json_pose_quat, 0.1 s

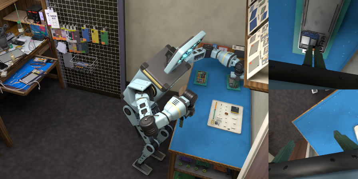R 389 -212 1057, 0 0 -100, 0 100 0, 110. L 457 557 890, 0 0 -100, 91 42 0, 6. Base. Camera 850 -1358 2329, -47 60 -65, 79 61 0
{"right": {"position": [0.389, -0.212, 1.057], "rotation": [0.001, 0.000, 1.000, 0.000], "gripper": 0.110}, "left": {"position": [0.457, 0.557, 0.890], "rotation": [0.001, 0.539, 0.842, -0.002], "gripper": 0.006}, "base": [0.000, 0.000, 0.000]}

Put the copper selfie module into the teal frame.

{"left": {"position": [0.457, 0.557, 0.889], "gripper": 0.005}}
